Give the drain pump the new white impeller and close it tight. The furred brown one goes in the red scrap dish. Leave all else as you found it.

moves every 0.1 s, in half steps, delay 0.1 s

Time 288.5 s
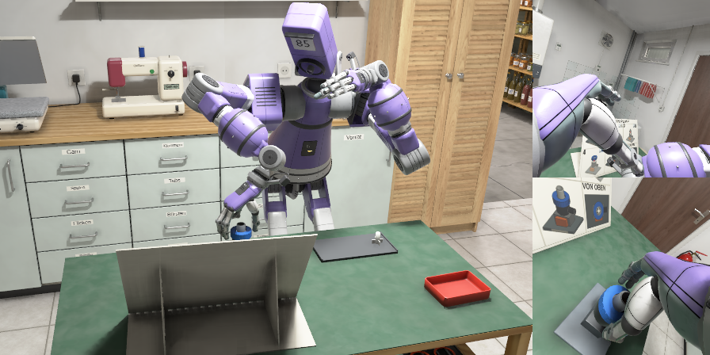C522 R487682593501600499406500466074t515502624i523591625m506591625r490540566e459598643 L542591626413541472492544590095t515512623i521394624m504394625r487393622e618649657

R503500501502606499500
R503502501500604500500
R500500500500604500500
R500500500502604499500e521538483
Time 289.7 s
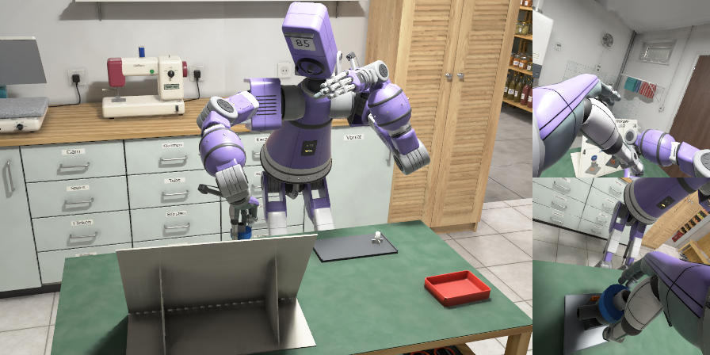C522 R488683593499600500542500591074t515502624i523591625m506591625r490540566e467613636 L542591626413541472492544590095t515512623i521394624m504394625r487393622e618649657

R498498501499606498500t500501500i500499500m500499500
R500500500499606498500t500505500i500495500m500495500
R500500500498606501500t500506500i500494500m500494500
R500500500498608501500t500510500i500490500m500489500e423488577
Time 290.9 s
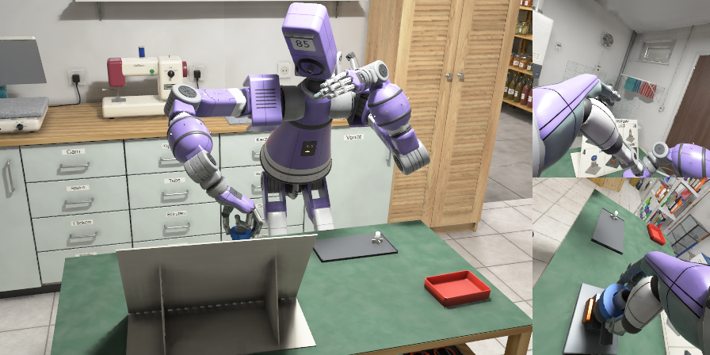C522 R487682593500600500600500506053t515513624i524581626m506581625r490540563e443609653 L542591626413541472492544590095t515512623i521394624m504394625r487393622e618649657

R501500502500392500500m500493499r500501497
R499500503501392502500e583518444 Le498500501
R499500503501394502500
R499500503501394502500t500514498r500501498
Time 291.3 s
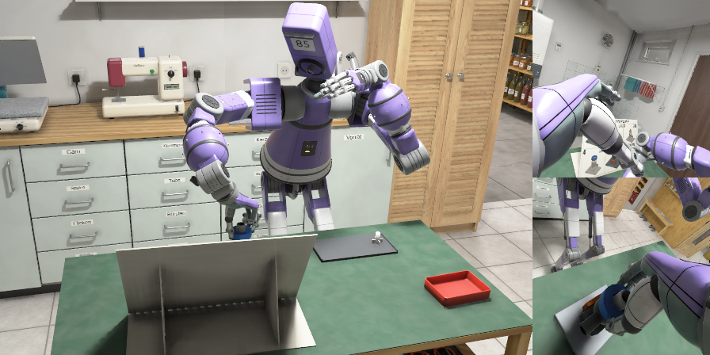C522 R488682593501600500566500575052t515512625i523580625m506580625r490541559e460612639 L542591626413541472492544590095t515512623i521394624m504394625r487393622e618649657

R498500501499396503500
R498500501499392503500
R498500501499390503500r500501498e528480494
R497500499499390503500
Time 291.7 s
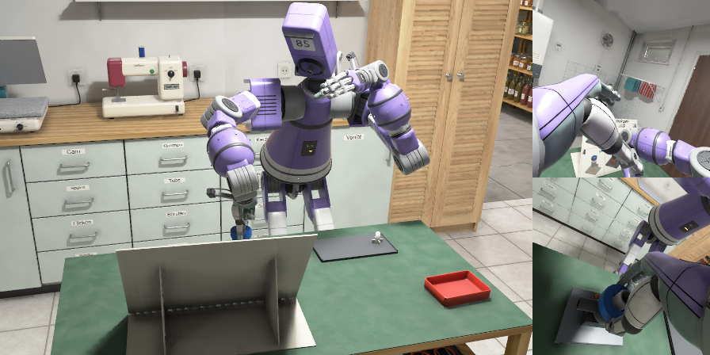C522 R488682593501600500495500600052t515512624i523580625m506580625r490542557e473611634 L542591626413541472492544590095t515512623i521394624m504394625r487393622e618649657

R497500499499394503500
R497500499499394503500e489466511
R497500499498392501500
R497500499498396501500e465472520
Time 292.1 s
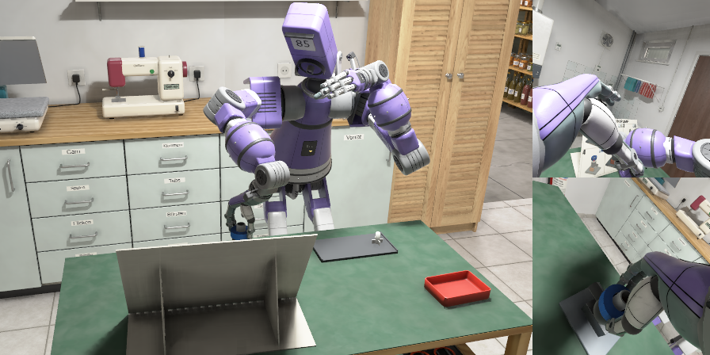C522 R487682593500600500424500565052t515512624i523580625m506580625r490543555e473605635 L542591626413541472492544590095t515512623i521394624m504394625r487393622e618649657

R497500499500396500500e450484526
R499500496500396500500e440490532
R499500496500394500500
R499500498500396500500
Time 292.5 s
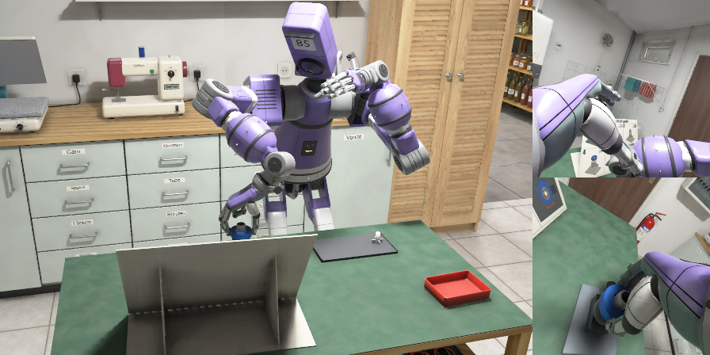C522 R487682593500600500400500492052t515512624i523579625m506579625r490543555e463601640 L542591626413541472492544590095t515512623i521394624m504394625r487393622e618649657

R499500498499394498500
R499500498499396498500
R499500498499396498500
R499500498500396500500
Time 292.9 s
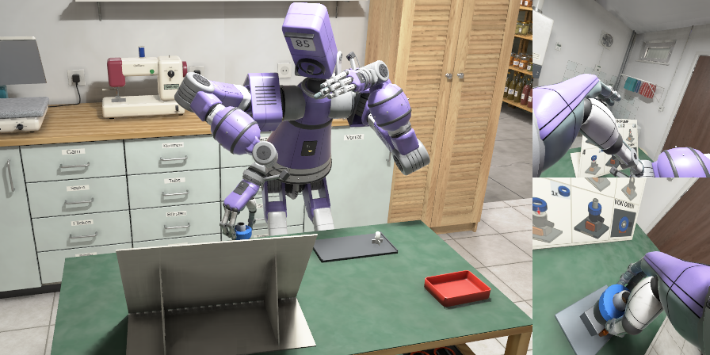C522 R487682593500600500434500425052t514512624i523579625m506579625r490543555e449599651 L542591626413541472492544590095t515512623i521394624m504394625r487393622e618649657

R500500500500394500500t500513499i500495500m501495499
R502500499499400498500t500506500i500498500m500498500
R502502499501406497500t500499500i499500500m499500500e474498538
R502500499499422498500i500501500m500501500e503464514
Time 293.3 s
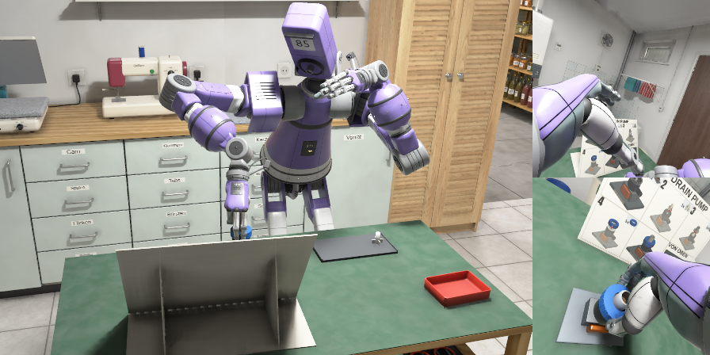C522 R487682593500600500504501400053t514512624i524580625m506580625r490543555e436603664 L542591626413541472492544590095t515512623i521394624m504394625r487393622e618649657

R499500498497458499500t500498500i500502500m500501500
R499498498498486501500t500498500i500502500m501502500
R497500499t499497500i500504500m500504500
Rt499491500i500509500m500510500r500498505
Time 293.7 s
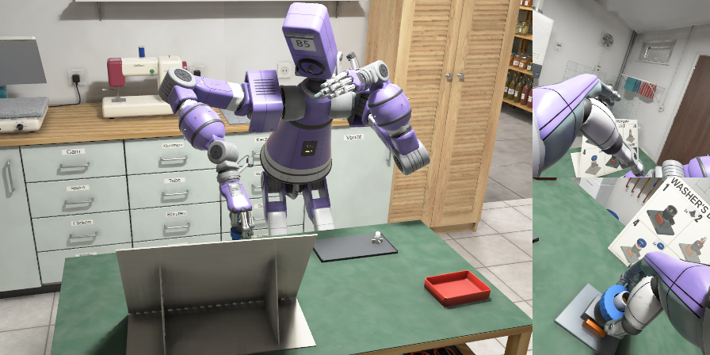C522 R488682593500600500539500408057t515509624i523582625m506581625r490543555e436598666 L542591626413541472492544590095t515512623i521394624m504394625r487393622e618649657

Rt500493500m500509500r500499505
Ri500506500r500499505
R501500502502518499500t501499500r500499506e496512500
R501502502502548499500e490534497
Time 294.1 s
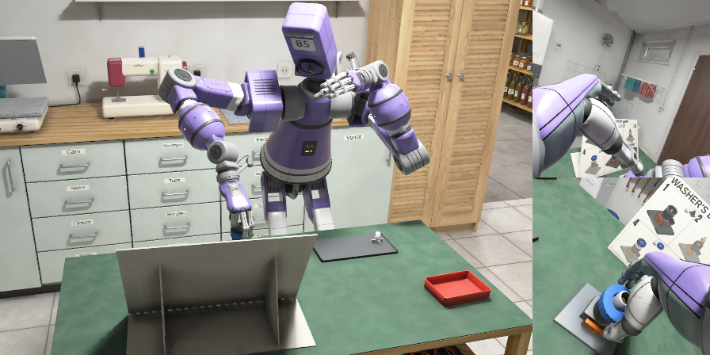C522 R487682593500600500539500408073t515502624i523590625m506591625r490542560e436598666 L542591626413541472492544590095t515512623i521394624m504394625r487393622e618649657

R499500498500572500500r500499504e501530485
R497498497498588501500t500501500r500500502
R499498498498598501500
R502500499500604500500
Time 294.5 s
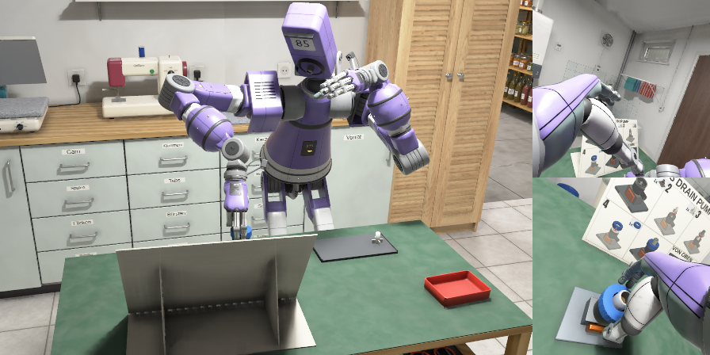C522 R487682593500600501493501400074t515502624i523591626m506591625r490540565e437602663 L542591626413541472492544590095t515512623i521394624m504394625r487393622e618649657

R502500499501606502500e578476429
R500500500501606502500
R501500502501606502500
R501500502501606502500e574504448
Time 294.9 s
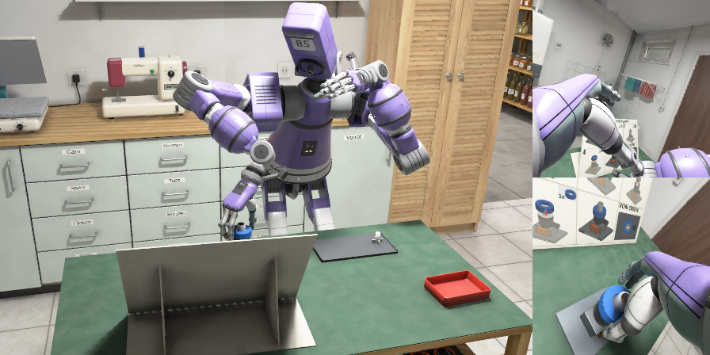C522 R487682592501600500425500434074t515502624i523591626m506591625r490540566e452598649 L542591626413541472492544590095t515512623i521394624m504394625r487393622e618649657

R501500502503606501500
R501502502502604499500
R503500501500604500500
R503500501501606502500e539536474
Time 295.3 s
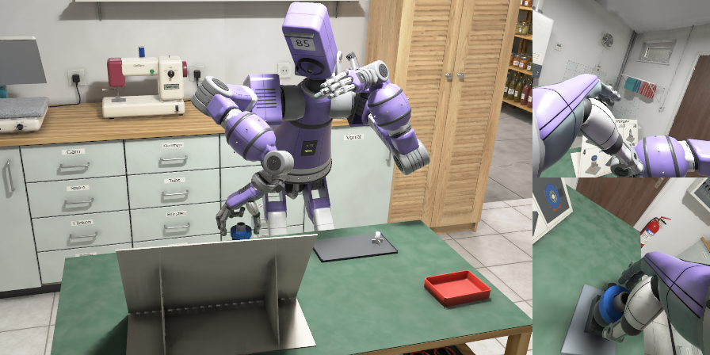C522 R487682593500600500400501506074t515502624i523591626m506591625r490540566e466600639 L542591626413541472492544590095t515512623i521394624m504394625r487393622e618649657

R503500501502604499500
R501502502502604499500
R500500500500604500500
R500500500500604500500
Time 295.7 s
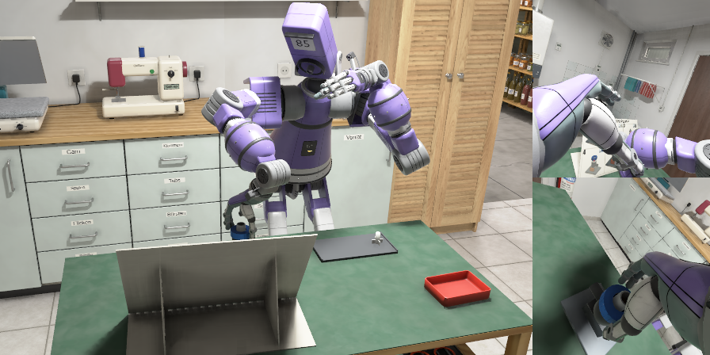C522 R487682593500600500435500576074t515502624i523591626m506591625r490540566e473607634 L542591626413541472492544590095t515512623i521394624m504394625r487393622e618649657

R500500500500606500500
R500500500500604500500
R500500500500602500500
R500500500500602500500
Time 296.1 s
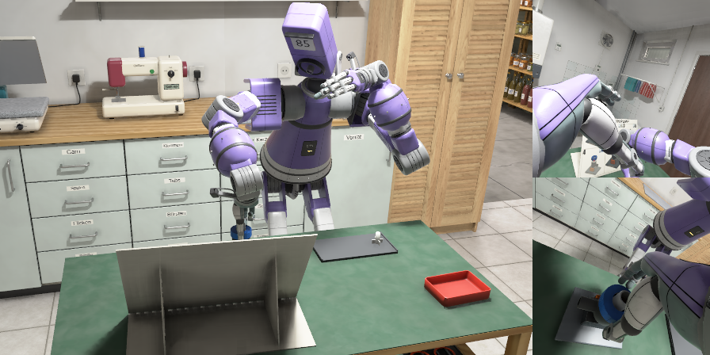C522 R487682593500600500508500600074t515502624i523591626m506591625r490540566e472612634 L542591626413541472492544590095t515512623i521394624m504394625r487393622e618649657

R500500500500606500500
R500500500497608499500e411492547
R500500500497606499500t500502500i500499500m500498500
R500498500499606498500t500505500i500496500m500495500
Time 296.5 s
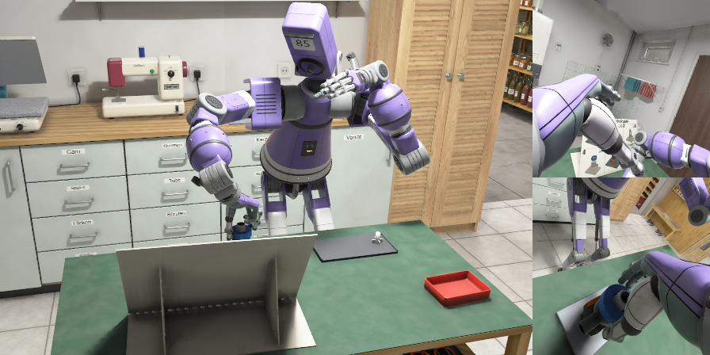C522 R488682593499600500575501566074t515502624i523591626m506591625r490540566e458611641 L542591626413541472492544590095t515512623i521394624m504394625r487393622e618649657

R500500500499604498500t500507500i500494500m500493500
R500500500497606499500t500511500i500490500m500489500
R501500502497604499500t500501500i500498500m500497500e438488571
R503498501499570498500t500505500i500498500m500498500r500500499
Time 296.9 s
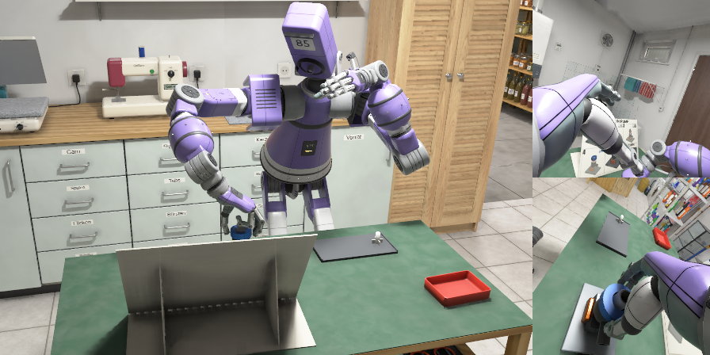C522 R487682593499600501600501493060t515509624i523585626m506584625r490540566e441607655 L542591626413541473492544590095t515512623i521394624m504394625r487393622e618649657

R503498501497524499500t500499500m500497500r500500501
R502500499498470501500t500502500m500498500r500500501
R501502502500422500500t500507500i500496500m500496500r500500499
R501502502500400500500t500512499i500494500m500495499r500500497
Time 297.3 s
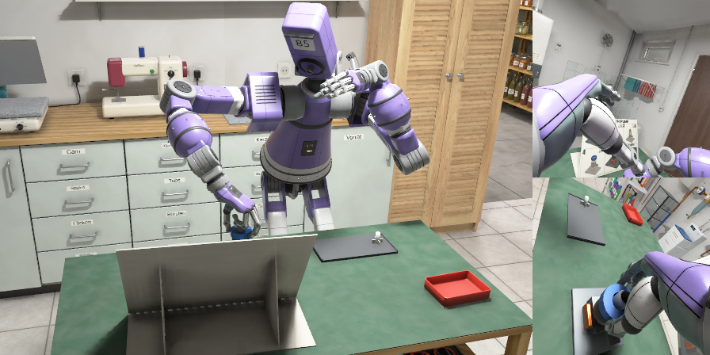C522 R487682593499600500596501472056t515511624i523583626m506581625r490540566e438607660 L542591626413541472492544590095t515512623i521394624m504394625r487393622e618649657

R503500501500394500500t500512499
R503500501500394500500t500513498i500493499m501492498r500500497
R501500502500394500500i500493499r500500497e582520436 Le500502500
R501500502501394502500
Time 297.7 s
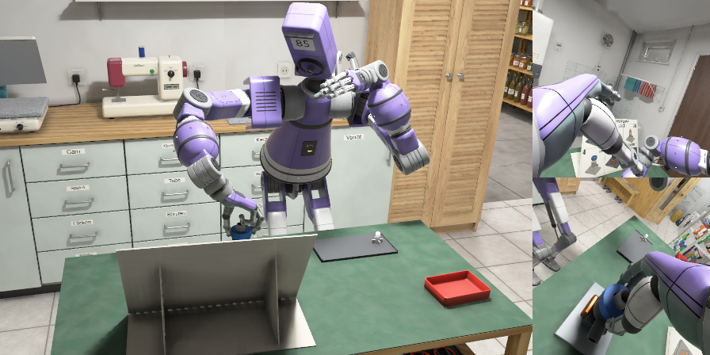C522 R487682593500600500589500545052t515513624i524581626m506580625r490540563e452610645 L542591626413541472492544590095t515512623i521394624m504394625r487393622e618649657

R499500503501394502500t501513499r500500497
R499498503501394502500t501514499m500493499
R498500501499394503500r500501497
R498500501499394503500e540490487
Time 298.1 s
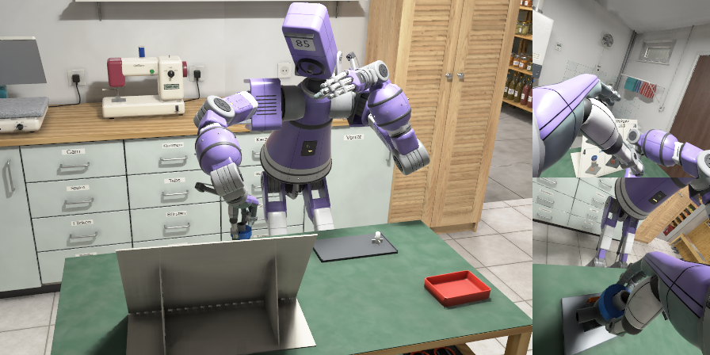C522 R488682593501600500532500595052t515512624i524580625m506579625r490540560e468612635 L542591626413541472492544590095t515512623i521394624m504394625r487393622e618649657

R496500501499394503500
R496500500499394503500i499495500r500501498
R497500499499396503500
R497500499499394503500e489466511
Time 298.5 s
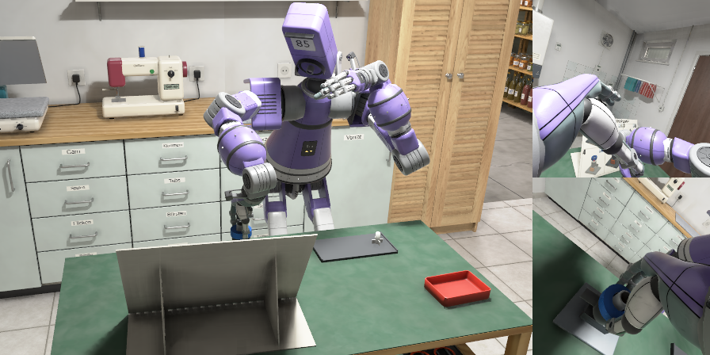C522 R487682593501600500456500590052t515512624i524580625m506579625r490542557e474608634 L542591626413541472492544590095t515512623i521394624m504394625r487393622e618649657

R497500499500394500500
R497500499500394500500
R497500499500396500500e450484526
R497500497500394500500e437496531
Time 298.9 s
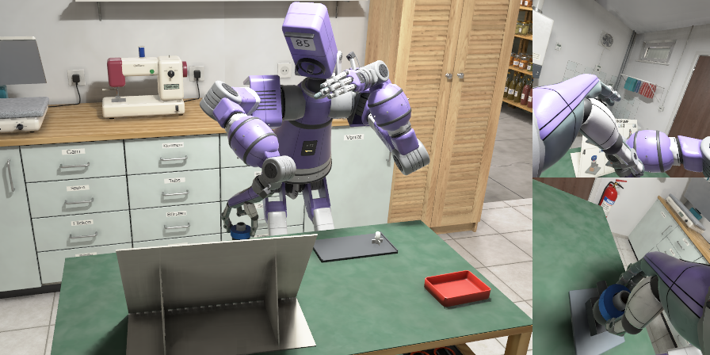C522 R487681593500600500406500533052t515512624i524580625m506579625r490542556e470601637 L542591626413541472492544590095t515512623i521394624m504394625r487393622e618649657

R499500496499396498500
R499500498499398498500t503514499r500501500
R499500498498398501500
R499500498498398501500
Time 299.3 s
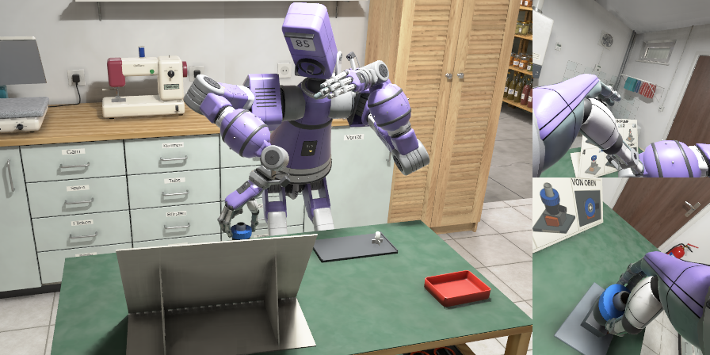C522 R487681593500600500410500456052t515512624i524580626m506579625r490542556e457599645 L542591626413541472492544590095t515512623i521394624m504394625r487393622e618649657

R501500497499398498500
R501494497499430498500
R499486498500472500500
R501474497
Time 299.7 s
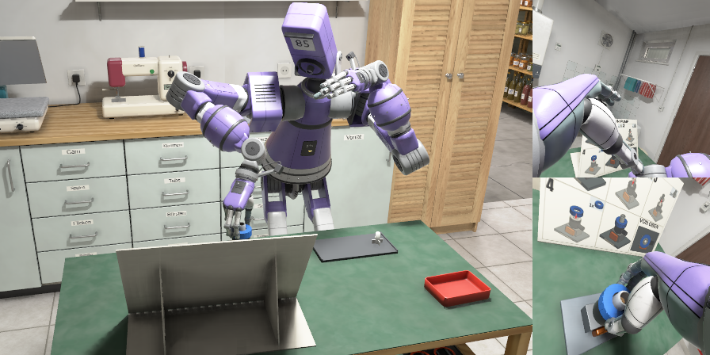C522 R487681593500600500457500410052t516512625i524580626m506579625r490543556e443599656 L541591626413541472492544590095t515512623i521394624m504394625r487393622e618649657

R500462500t500514498i499494499
R498454501
R498456501
R500470500
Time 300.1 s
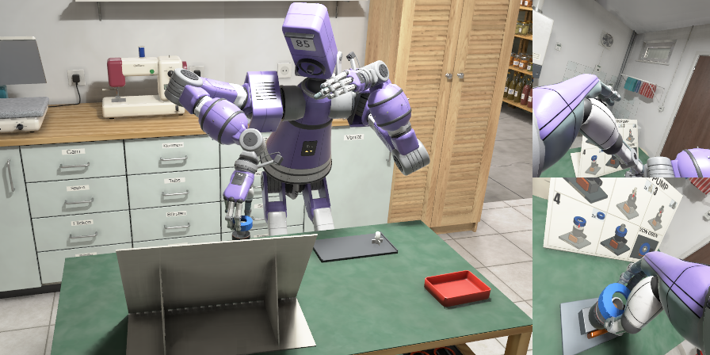C522 R487674593500600500459500409052t517513624i524581625m506579625r490543556e442597659 L542591626413541472492544590095t515512623i521394624m504394625r487393622e618649657

R502488499
hold
R500500500
hold
